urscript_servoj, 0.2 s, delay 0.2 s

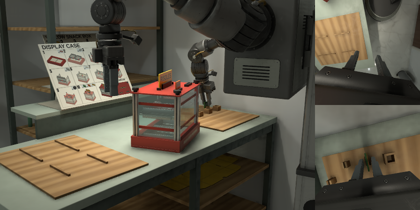R joints 86 47 -124 49 -65 2 18, 534 -659 42, -6 -34 -94, -98 18 0, 23. L joints 129 49 -119 133 -74 19 -136, 401 319 275, 0 0 -100, -80 59 0, 49. Torso joints 804. Base. Camera -217 1101 454, 50 -84 -22, -86 -51 0
servoj([1.4979, 0.8184, -2.1706, 0.8540, -1.1316, 0.0394, 0.3147]) # right
rq_move(202) # right
servoj([2.2445, 0.8530, -2.0733, 2.3248, -1.2961, 0.3260, -2.3714]) # left
rq_move(140) # left
set_torso([0.804])
set_base([0.000, 0.000, 0.0000])

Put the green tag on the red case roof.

servoj([1.4964, 0.8160, -2.1711, 0.8506, -1.1308, 0.0412, 0.3141]) # right
rq_move(255) # right
set_base([0.000, 0.000, -0.0001])
